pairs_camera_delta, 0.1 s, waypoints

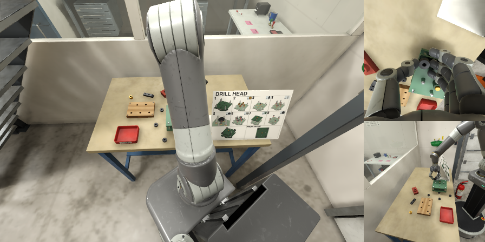R 45 -107 894, 0 57 82, 31 78 -55, 24, tips 0 -24 175, 30 19 177, 0 23 178, -30 20 177. Base. Head -36 55. Camera 795, 0 -57 -82

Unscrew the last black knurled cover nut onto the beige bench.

position x=-1 y=+0 z=+0 rotation rx=+0.0 ry=-16.1 rz=-22.9 grip=-16 thumb thumb_x=+0 thumb_y=+10 thumb_z=-3 index index_x=+0 index_y=-4 index_z=-1 middle middle_x=+0 middle_y=-5 middle_z=-2 ring ring_x=+0 ring_y=-3 ring_z=-1 | base forward=+0 left=+0 turn_left=+0.0 | head pan=+0.3 tilt=+0.0
